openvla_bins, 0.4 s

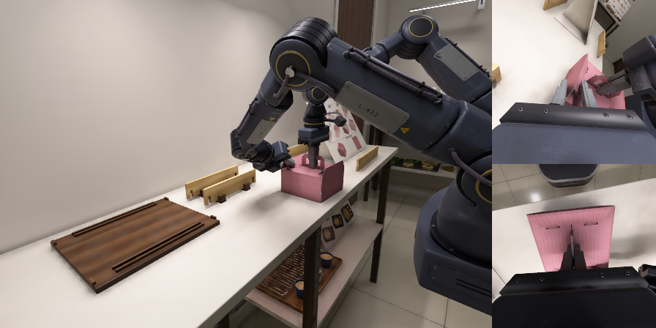R 216 2 856, 4 96 28, -70 22 -68, 2. L 134 2 873, 63 25 73, 76 -40 -52, 26. Base. Camera 1179, -4 -96 -28

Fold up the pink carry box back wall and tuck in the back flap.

128 128 128 128 128 128 0 127 127 128 128 129 128 57 128 128 128
